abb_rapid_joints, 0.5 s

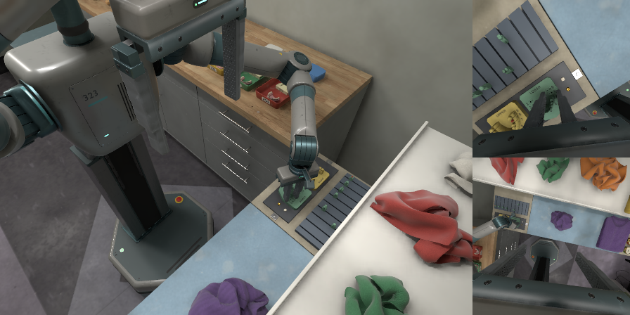R joints 130 16 -82 76 -55 115 -109, 521 -54 650, 0 0 -100, 0 -100 0, 128. L joints 60 51 -77 108 68 -85 25, 546 294 35, 0 0 -100, -51 -86 0, 28. Torso joints 783. Base. Camera 750 -243 914, -41 48 -77, 76 65 0
T_ROB_R: MoveAbsJ [129.7,16.0,-82.0,75.7,-54.6,115.1,-109.5], vmax, fine, tool0;
T_ROB_R: g_MoveTo 128.0;
T_ROB_L: MoveAbsJ [59.6,50.9,-77.0,107.9,68.5,-85.4,25.0], vmax, fine, tool0;
T_ROB_L: g_MoveTo 27.7;
Set_torso [782.8];
Set_base [0.0,0.0,0.0];

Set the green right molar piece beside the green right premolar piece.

T_ROB_R: MoveAbsJ [129.8,16.1,-82.0,75.8,-54.6,115.1,-109.4], vmax, fine, tool0;
T_ROB_L: MoveAbsJ [61.3,51.5,-76.2,109.1,70.2,-87.1,23.7], vmax, fine, tool0;
Set_base [-0.1,-0.1,0.0];
